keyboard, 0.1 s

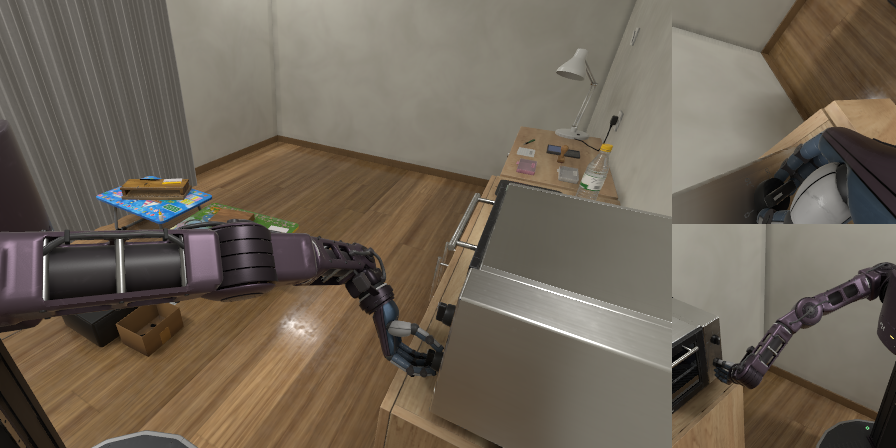R 173 476 398, 88 0 -48, -23 88 -41, 24, tips 14 21 104, 17 59 105, 3 56 105, -10 51 102, -23 53 92. Camera 1310, 2 50 86, 100 -4 0

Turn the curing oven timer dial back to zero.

> a2 w1 z4 thumb 0 -2 0 index 0 3 0 middle 0 3 0 ring 0 3 0 little 0 3 0
